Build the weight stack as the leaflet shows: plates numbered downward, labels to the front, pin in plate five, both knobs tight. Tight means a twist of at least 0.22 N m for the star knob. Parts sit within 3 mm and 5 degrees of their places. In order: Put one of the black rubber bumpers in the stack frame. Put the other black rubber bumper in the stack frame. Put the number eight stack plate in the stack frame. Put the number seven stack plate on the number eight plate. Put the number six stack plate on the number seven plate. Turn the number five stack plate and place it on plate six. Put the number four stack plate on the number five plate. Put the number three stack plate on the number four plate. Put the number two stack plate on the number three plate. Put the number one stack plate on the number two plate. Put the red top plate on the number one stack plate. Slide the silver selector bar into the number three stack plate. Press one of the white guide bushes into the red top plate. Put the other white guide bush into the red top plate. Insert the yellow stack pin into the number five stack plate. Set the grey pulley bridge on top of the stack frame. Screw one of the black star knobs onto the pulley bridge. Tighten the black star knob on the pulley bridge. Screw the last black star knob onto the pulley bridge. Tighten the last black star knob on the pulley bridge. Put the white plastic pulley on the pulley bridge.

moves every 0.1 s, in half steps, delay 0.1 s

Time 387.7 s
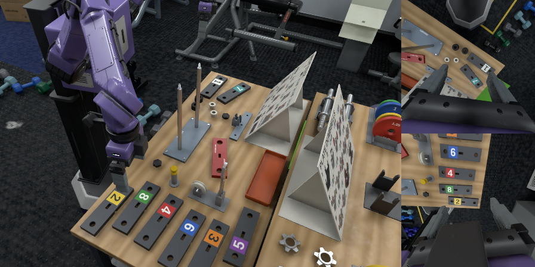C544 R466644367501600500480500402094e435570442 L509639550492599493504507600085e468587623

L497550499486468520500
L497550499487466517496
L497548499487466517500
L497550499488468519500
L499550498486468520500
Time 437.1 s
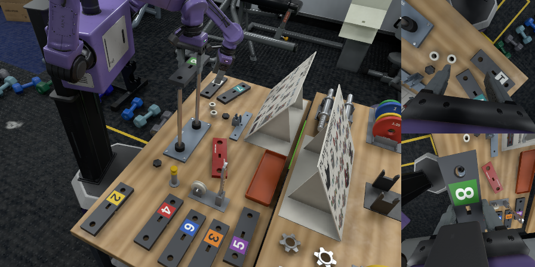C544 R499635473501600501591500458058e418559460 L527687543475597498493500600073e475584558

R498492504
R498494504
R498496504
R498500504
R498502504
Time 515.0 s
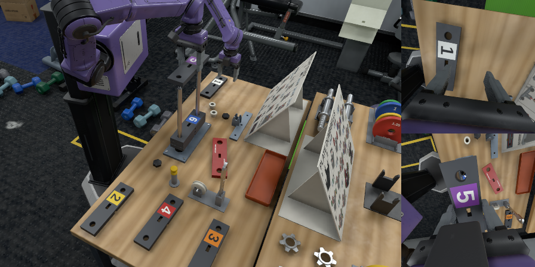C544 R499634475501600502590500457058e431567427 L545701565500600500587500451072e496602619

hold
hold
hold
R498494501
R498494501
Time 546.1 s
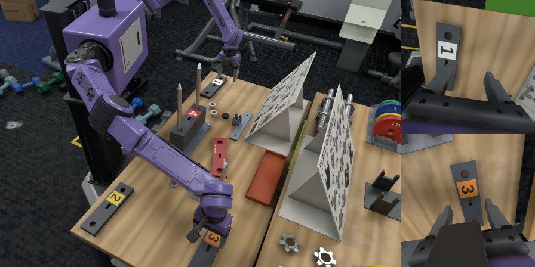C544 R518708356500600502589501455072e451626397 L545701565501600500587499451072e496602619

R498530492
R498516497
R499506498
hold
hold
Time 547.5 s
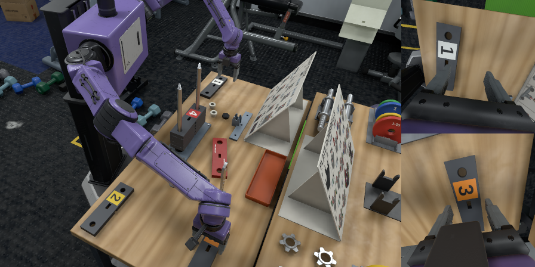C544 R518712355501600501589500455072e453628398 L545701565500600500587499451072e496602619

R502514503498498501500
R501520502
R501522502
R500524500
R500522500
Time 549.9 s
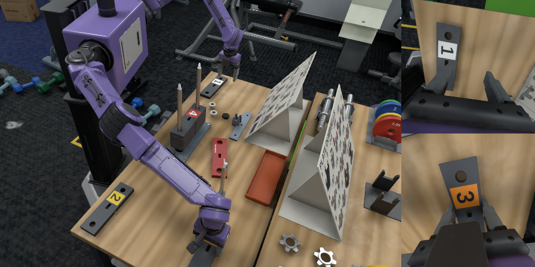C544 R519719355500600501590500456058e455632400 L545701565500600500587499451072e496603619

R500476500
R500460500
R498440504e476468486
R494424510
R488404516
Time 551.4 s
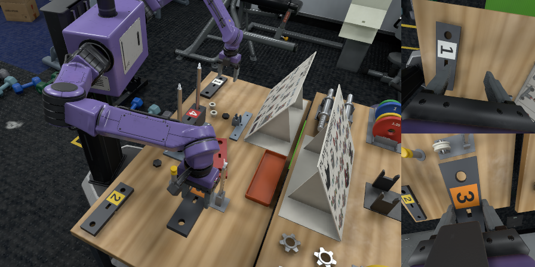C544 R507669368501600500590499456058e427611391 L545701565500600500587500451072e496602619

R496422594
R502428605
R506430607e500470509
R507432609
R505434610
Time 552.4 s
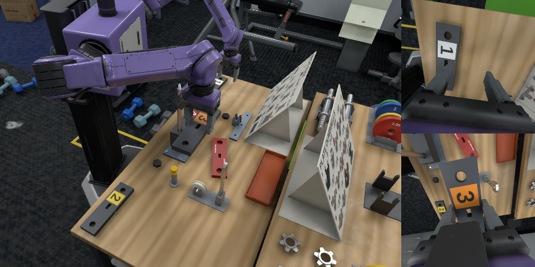C544 R508641415501600501590500456058e426593398 L545701565500600500587500451072e496602619

R501444610e521454536
R498456614
R496468618
R495476620
R492482622
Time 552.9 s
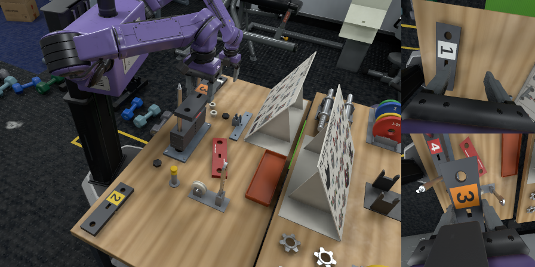C544 R508634436501600500590500456058e430585404 L545701565500600500587500451072e496602619

R491488621
R489492617e529468543
R486494605
R483494591
R478496575
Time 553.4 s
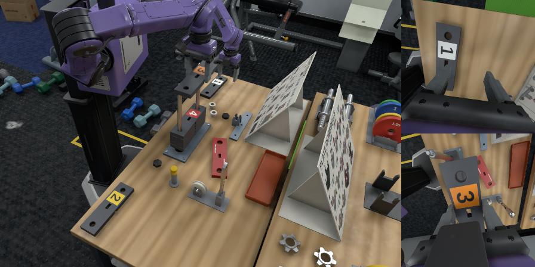C544 R505634463501600500590499456058e436576416 L545701565500600500587500451072e496602619

R476496562
R476496551
R479494540
R485494530
R489494520
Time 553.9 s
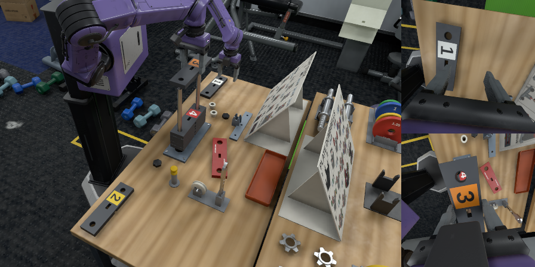C544 R501635473501600501590499456058e437573420 L545701565500600500587500451072e496602619

hold
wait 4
R497490502
hold
hold
R497492502
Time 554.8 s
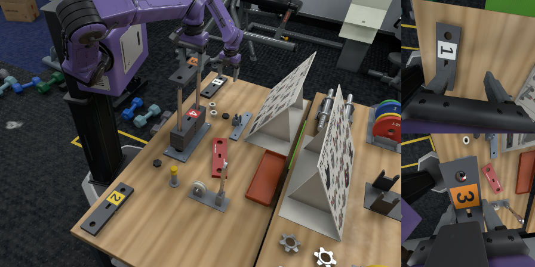C544 R500635475501600501590500457058e437572421 L545701565500600500587500451072e496602619

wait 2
R497494499498500501500
hold
R497498499
R497502499498500501500
R497508499
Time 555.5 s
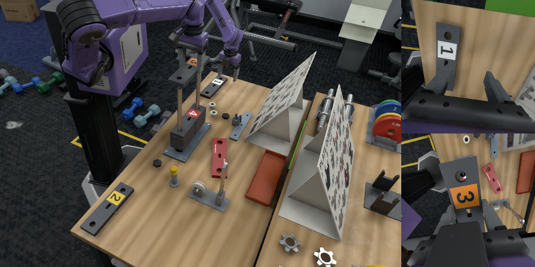C544 R500636475500600500590500457058e437572421 L545701565500600500587500451072e496602619

R499510498
R498512501498500501500
R498512501
R497514502
R498512501
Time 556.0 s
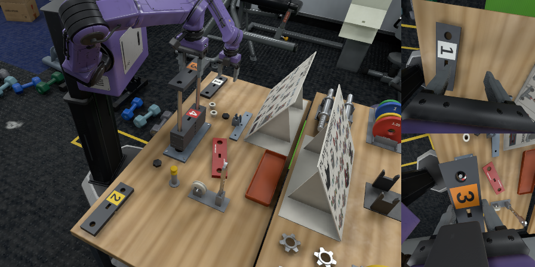C544 R500640475500600500590500457058e438573421 L545701565500600500587500451072e496602619

R498512501
R498508501
R498504501
R498500501
hold
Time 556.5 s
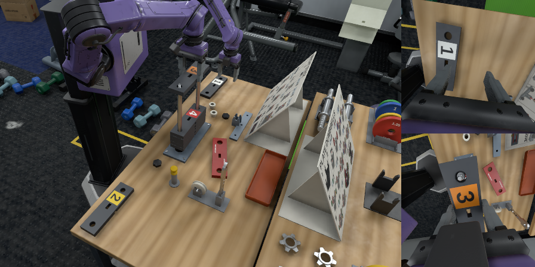C544 R500644475500600500590500457058e439574420 L545701565500600500587500451072e496602619

hold
hold
R498494501
R498498501499500498500
R498506501498500497500e503506494
R498514501498500497500
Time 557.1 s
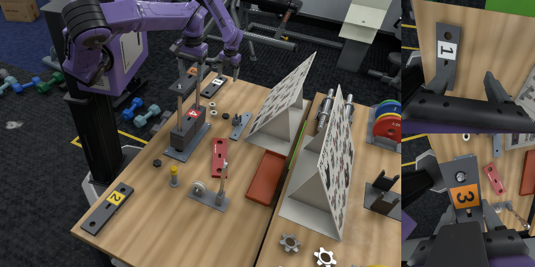C544 R500645475500600499590499457058e439574420 L545701565500600500587500451072e496602619

R498520501498500497500
R500526500497500495500
R500528500497500495500
R498528501497500495500
R498530501497502495500
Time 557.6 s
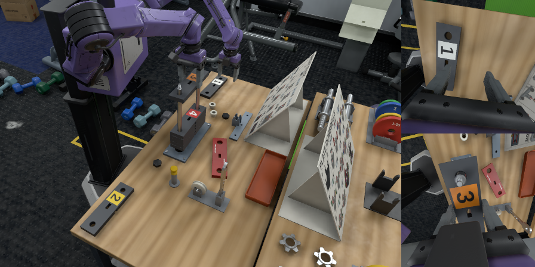C544 R500653475505600498590495457058e441576419 L545701565500600500587499451072e496602619

R497532499
R497532499496500498500
R498534501496500498500
R498538501
R500542500
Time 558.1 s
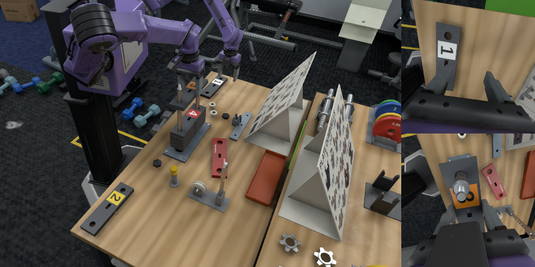C544 R500662475507600496590492457058e444576420 L545701565500600500587499451072e496602619

R499544498499502498500e522514499
R499546498
R497548499
R498548501
R498548501
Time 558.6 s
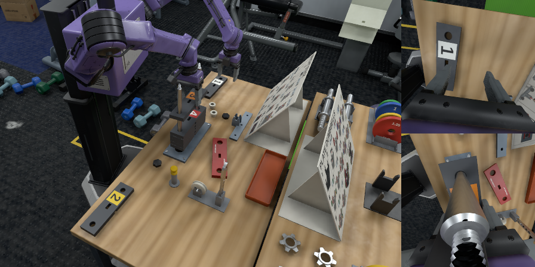C544 R500673475508600496590491457058e449579420 L545701565500600500587499451072e496602619

R500548500
R499544498
R499540498
R500532500
R500524500e518514503
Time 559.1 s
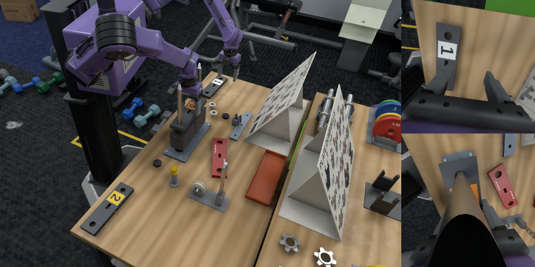C544 R500686475508600496590491457058e456583423 L545701565500600500587499451072e496602619

R500514500
R500506500
R500500500
R500498500
hold
hold
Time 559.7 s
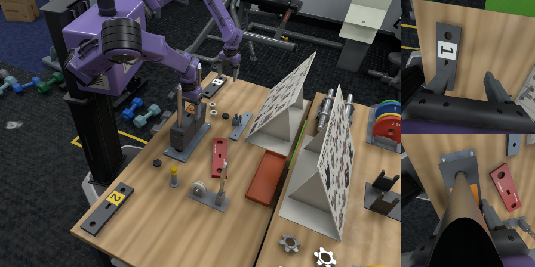C544 R500689475507600496590492457058e458584422 L545701565501600500587499451072e496602619

R500504500499500498515
R500504500499500498514
hold
hold
hold
hold
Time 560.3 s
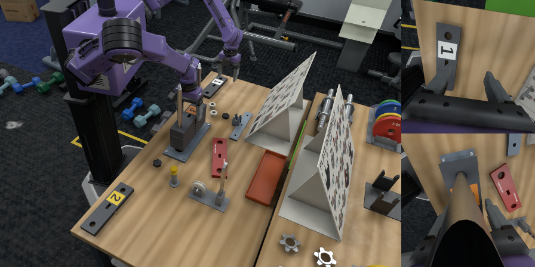C544 R500690475508600496590491457072e458584423 L545701565500600500587499451072e496602619

R499494498
R500486500
R498470501
R495454503
R493434504
R492416507
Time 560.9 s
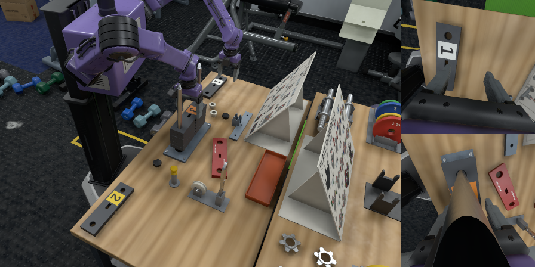C544 R500684475508600496590491457072e454581422 L545701565500600500587499451072e496602619

R493398508e448472490
R493386508
R499378503501500502500
R504374495502500503500e450480494
R511374487504500507500
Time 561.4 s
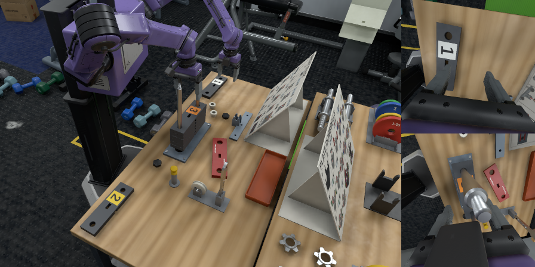C544 R498663477509600496590491457072e444576420 L545701565500600500587499451072e496602619

R518378478505500509500
R521392465505500509500
R523410448505500509500e482502485
R519438425504500507500
R515462406503500505500
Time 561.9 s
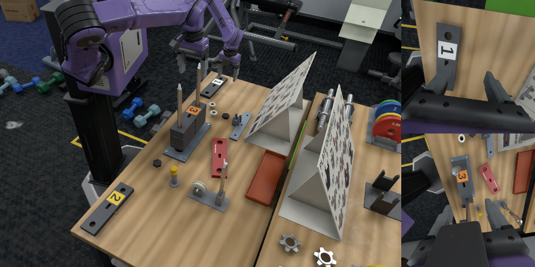C544 R502636470503600500590497457072e435575417 L545701566500600500587499451072e496602619

R512488387
R507502376e470542448
R506514372
R502520374
R496532380
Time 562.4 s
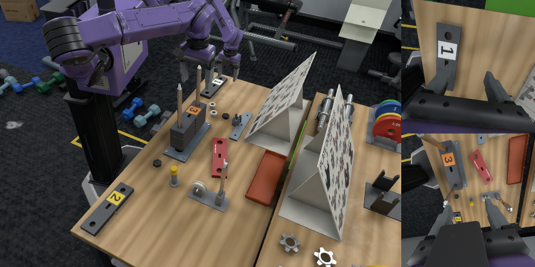C544 R505633447501600502590500457072e430581408 L545701565500600500587499451072e496603619

R488546390498502501500e469560449
R477566400e468582440
R469582409
R465592414498502501500
R461594419e453598458
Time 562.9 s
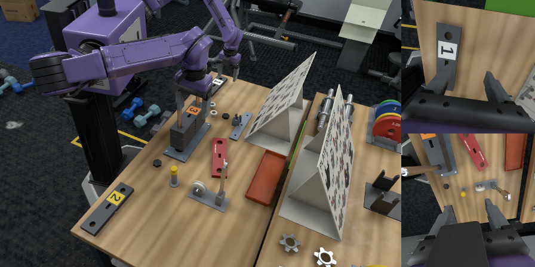C544 R501647421501600502590500456072e420600394 L545701565500600500587499451072e496602619

R460592422498502501500e452610465
R460594422
R461594419498502501500
R461594419
R458594423498502501500
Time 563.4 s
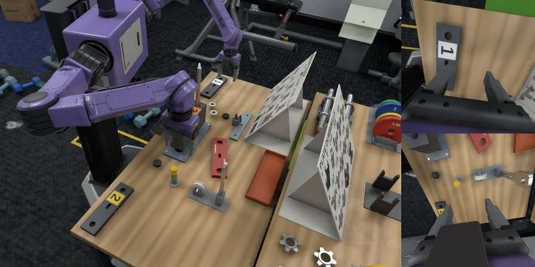C544 R493667403501600502589500455072e409624388 L545701565500600500587499451072e496603619

R456592426
R448588433498502501500e444592516
R437580446
R420568465
R407558482
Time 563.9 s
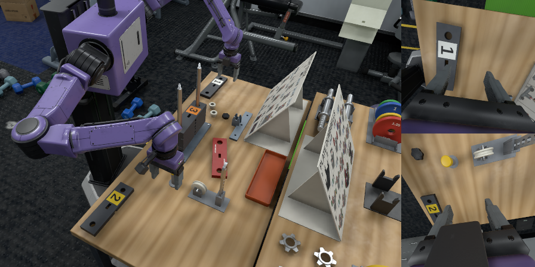C544 R481686388501600502589500454072e397646392 L545701565500600500587499451072e496602618

R397546497
R392542504498502501500
R387538507
R388538509
R394540508e414528579
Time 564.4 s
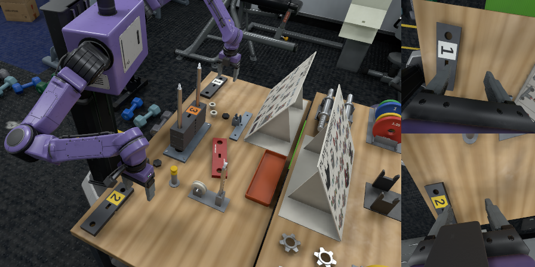C544 R458696388502600501589499454072e377663408 L545701565500600500587499451072e496602618

R403542507e420508573
R418546505e429490561
R434546505e442480552
R452548504e458478535
R467542503e470480524
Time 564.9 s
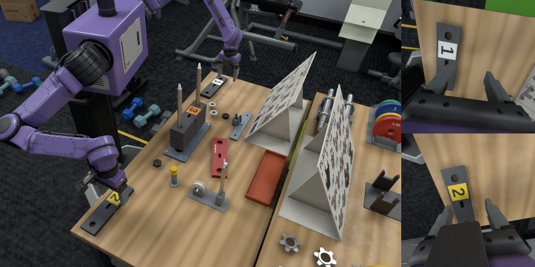C544 R440706389501600501589500453072e362662422 L545701565500600500587499451072e496602619

R479532500e480482514
R487522501
Re492490502
hold
hold
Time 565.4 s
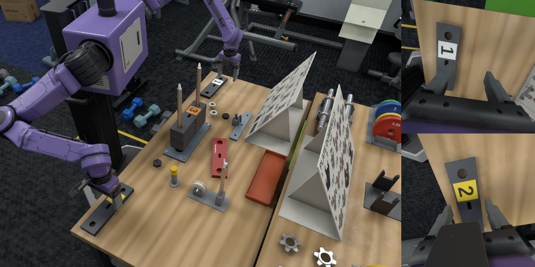C544 R436712389501600501589500454072e359660424 L545701565500600500587499451072e496602619

hold
hold
hold
R502500499
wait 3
R500502500e499494498
R500506500e497488495
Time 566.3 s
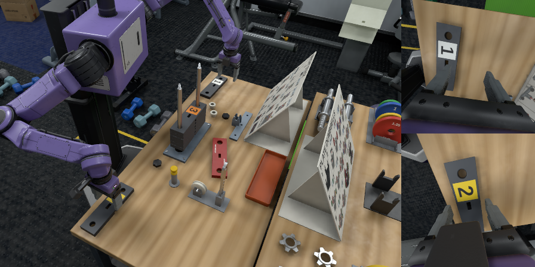C544 R436712389501600501589500453072e359659423 L545701565500600500587499451072e496602619

R501510502
R501516502e496486493
R500520500500498500500e497486495
R498524501e496484493
R500522500
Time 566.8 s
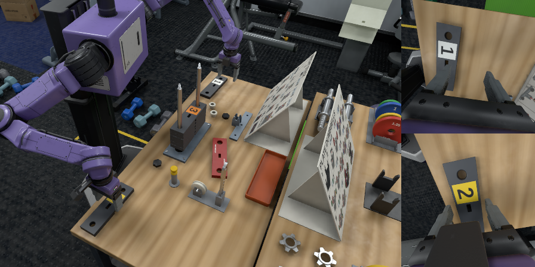C544 R436715389501600501589500454072e359657422 L545701565500600500587499451072e496602619

R500520500e498486492
R502514499e500482491
R500510500
Re499488494
hold
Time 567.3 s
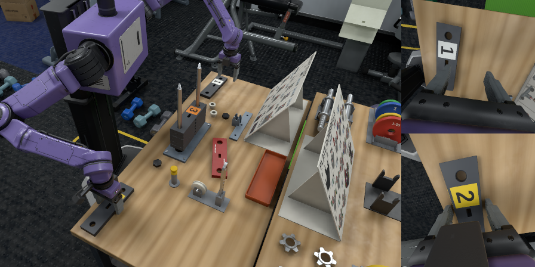C544 R436719389501600501589500454072e359653420 L545701565500600500587499451072e496602619

hold
hold
hold
R500500500500500500460
R500500500500500500460
R500500500500500500460
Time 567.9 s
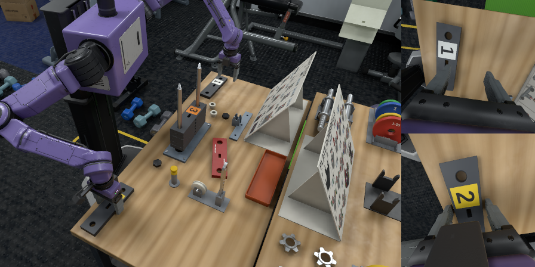C544 R436719389501600501589500454059e359653420 L545701565500600500587499451072e496602619

R500500500500500500490
R500500500500500500490
R500500500500500500490
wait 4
R500494500e498490497
R500488500
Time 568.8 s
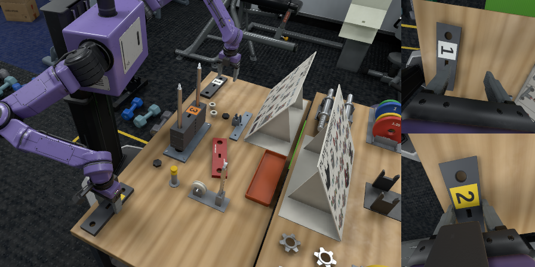C544 R436719389501600501589500454058e359652419 L545701565500600500587499451072e496602619

R500476500
R500462500
R507448500
R519434501
R540430498
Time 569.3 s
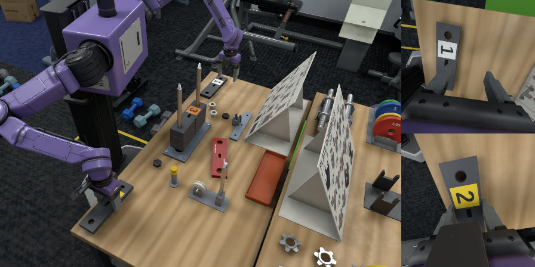C544 R436714389501600502589500454058e358650419 L545701565500600500587499451072e496602619

R561432493
R581436488497498499500
R595434485
R602434485e585474424
R602434485498498501500
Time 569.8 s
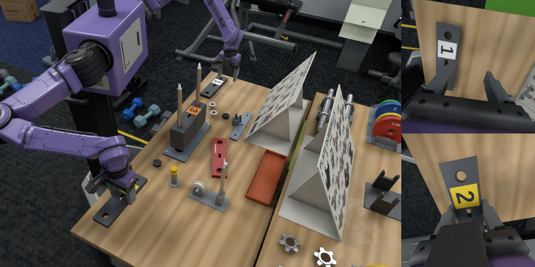C544 R452701387501600501589500454058e368643406 L545701565500600500587500451072e496602619

R602436485
R601436488497496499500
R598434495
R593430502
R582424518
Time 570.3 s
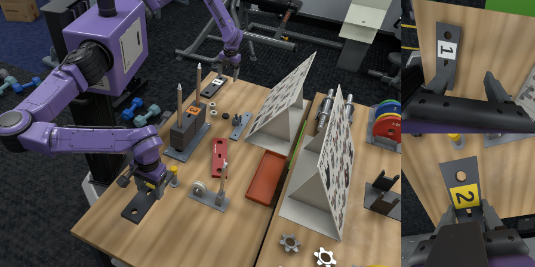C544 R475688384500600501590500456058e389636392 L545701565500600500587500451072e496602619

R572420533
R558416552
R548414565
R542414573
R541412576
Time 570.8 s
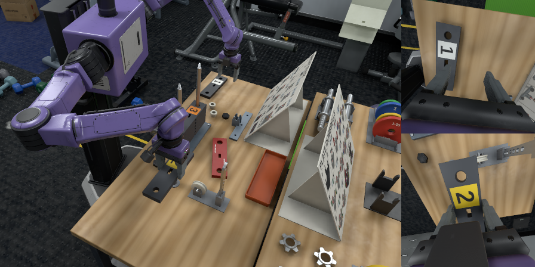C544 R489672394500600501590500456058e405629388 L545701565500600500587500451072e496602619

R540412578500498500500
R540412578
R539412577
R541410576
R540410574
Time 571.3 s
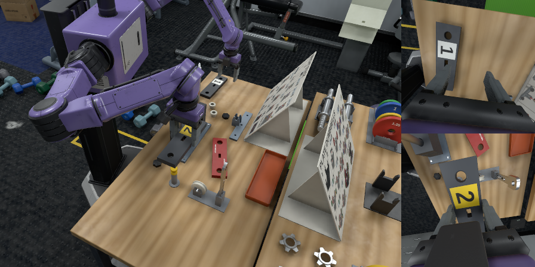C544 R499652412500600501590500456058e422618389 L545701565500600500587500451072e496602619

R539410577
R537416580
R531424586
R521442594e552456530
R512456601
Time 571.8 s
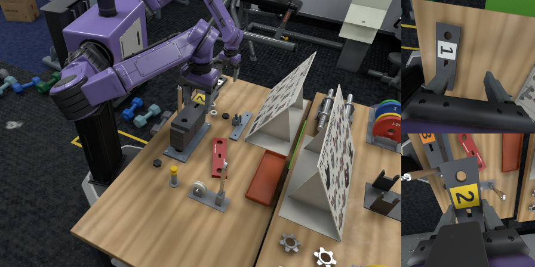C544 R507637428500600501590500456058e433607393 L545701565500600500587500451072e496602619

R501472610
R494480614
R489488614
R487490611e539472533
R485494598
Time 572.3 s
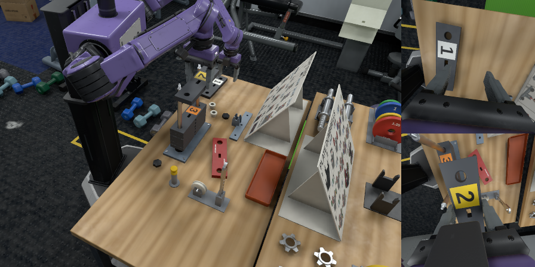C544 R506633455501600500590500456058e445598402 L545701565500600500587500451072e496603619

R482496586
R480498569
R476498560
R477498548
R481496539
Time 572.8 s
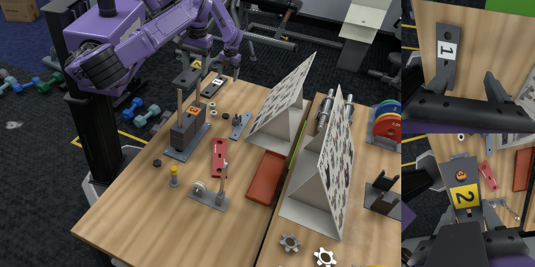C544 R502634471501600501590500457058e450594407 L545701565500600500587500451072e496603619

R484496528
R489494518
R492492509
hold
hold
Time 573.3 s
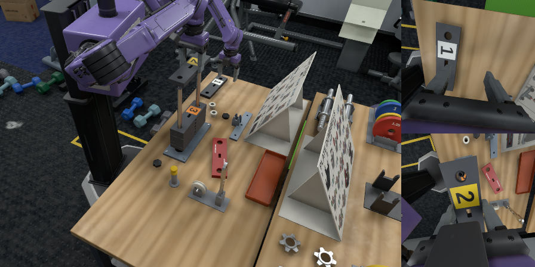C544 R500635475500600501590500457058e450592409 L545701565500600500587500451072e496603619

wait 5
R497492502
hold
hold
hold
hold
Re491484505
Re481466511
Re469452518
Re466446524
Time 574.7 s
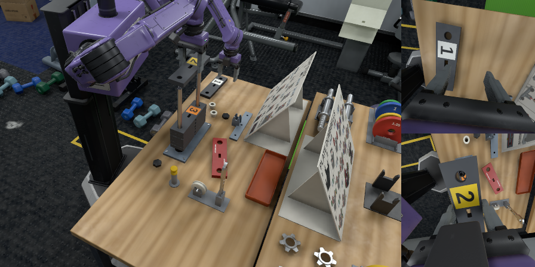C544 R500635475500600501590500457058e449590409 L545701565500600500587500451072e496602619

Re463444528
Re472458523
hold
hold
hold
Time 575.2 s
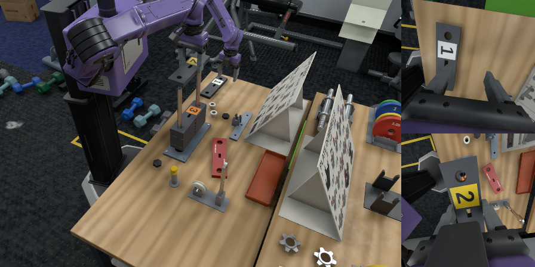C544 R500635475500600501590500457058e443581414 L545701565500600500587500451072e496603619

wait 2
R498492501
R498494501
R497498499
R497502499
R497504499
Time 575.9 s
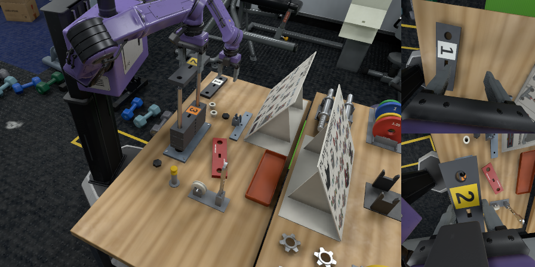C544 R500636475501600501590500457058e443581414 L545701565500600500587500451072e496603619

R498506501498500501500
R497508502
R497510502
R498510501
R497510499
